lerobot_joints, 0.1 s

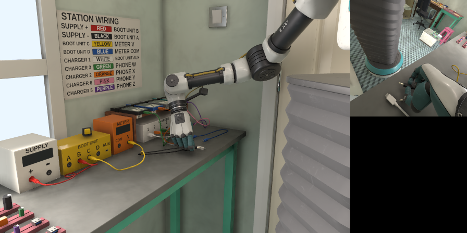R joints -2 51 77 80 -92 -82, 256 -486 14, -31 -10 -95, 24 95 -18, 0, tips 18 36 106, 19 57 107, 6 44 70, -10 40 62, -21 40 55. Torso joints 433. Base. Camera 494 459 361, -18 -96 -23, -98 18 0
{"j1.pos": -1.9, "j2.pos": 50.9, "j3.pos": 76.9, "j4.pos": 79.9, "j5.pos": -91.8, "j6.pos": -81.5, "grip.pos": 0, "thumb_x.pos": 18.1, "thumb_y.pos": 35.7, "thumb_z.pos": 105.5, "index_x.pos": 18.8, "index_y.pos": 57.1, "index_z.pos": 107.1, "middle_x.pos": 6.2, "middle_y.pos": 43.7, "middle_z.pos": 70.1, "ring_x.pos": -9.6, "ring_y.pos": 40.2, "ring_z.pos": 61.7, "little_x.pos": -20.7, "little_y.pos": 39.6, "little_z.pos": 55.4, "t1.pos": 433.1, "forward.pos": 0.0, "left.pos": 0.0, "turn_left.pos": 0.0}

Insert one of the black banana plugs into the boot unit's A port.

{"j1.pos": -3.3, "j2.pos": 53.4, "j3.pos": 79.8, "j4.pos": 82.7, "j5.pos": -91.5, "j6.pos": -79.3, "grip.pos": 0, "thumb_x.pos": 17.1, "thumb_y.pos": 37.7, "thumb_z.pos": 104.3, "index_x.pos": 19.6, "index_y.pos": 54.1, "index_z.pos": 105.8, "middle_x.pos": 6.2, "middle_y.pos": 43.7, "middle_z.pos": 67.1, "ring_x.pos": -9.6, "ring_y.pos": 40.2, "ring_z.pos": 58.6, "little_x.pos": -19.9, "little_y.pos": 39.8, "little_z.pos": 54.1, "t1.pos": 433.1, "forward.pos": 0.0, "left.pos": 0.2, "turn_left.pos": 0.0}
